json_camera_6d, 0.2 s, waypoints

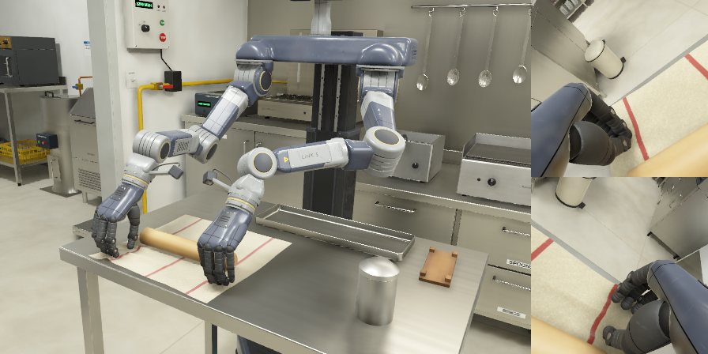R -318 156 984, -3 96 28, -53 22 -82, 30, tips 15 25 125, 22 71 126, 4 70 126, -12 69 122, -28 71 109. L -99 196 869, -4 97 25, 53 -19 82, 0, tips 14 -42 124, 21 -50 125, 4 -47 125, -13 -47 122, -27 -49 109. Base. Camera 448, 3 -96 -28
{"right": {"position": [-0.318, 0.156, 0.984], "rotation": [0.848, 0.173, -0.500, -0.528, 0.220, -0.820], "gripper": 0.030, "thumb": [0.015, 0.025, 0.125], "index": [0.022, 0.071, 0.126], "middle": [0.004, 0.070, 0.126], "ring": [-0.012, 0.069, 0.122], "little": [-0.028, 0.071, 0.109]}, "left": {"position": [-0.099, 0.196, 0.869], "rotation": [-0.846, -0.171, 0.505, 0.532, -0.192, 0.825], "gripper": 0.000, "thumb": [0.014, -0.042, 0.124], "index": [0.021, -0.050, 0.125], "middle": [0.004, -0.047, 0.125], "ring": [-0.013, -0.047, 0.122], "little": [-0.027, -0.049, 0.109]}, "base": [0.000, 0.000, 0.000]}

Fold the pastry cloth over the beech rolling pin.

{"right": {"position": [-0.317, 0.157, 0.985], "rotation": [0.848, 0.173, -0.501, -0.529, 0.231, -0.816], "gripper": 0.030, "thumb": [0.015, 0.026, 0.125], "index": [0.022, 0.071, 0.125], "middle": [0.004, 0.070, 0.126], "ring": [-0.012, 0.069, 0.122], "little": [-0.028, 0.071, 0.109]}, "left": {"position": [-0.098, 0.196, 0.868], "rotation": [-0.847, -0.169, 0.504, 0.530, -0.195, 0.825], "gripper": 0.000, "thumb": [0.017, -0.054, 0.120], "index": [0.020, -0.044, 0.123], "middle": [0.004, -0.043, 0.123], "ring": [-0.012, -0.048, 0.122], "little": [-0.028, -0.049, 0.109]}, "base": [0.000, 0.000, 0.000]}
